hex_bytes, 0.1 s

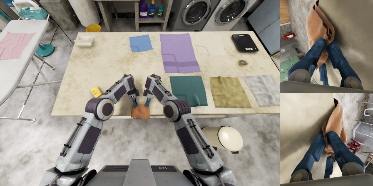R 50 633 163, -24 68 -69, 0 -71 -70, 3. L -30 633 163, 24 69 -69, 0 71 71, 2. Base. Head 0 69. Camera 1481, 0 93 36, 100 0 0

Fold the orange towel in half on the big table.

7FE7EC7FA800800800EE77FE8137F8800800800FFF800800800800800
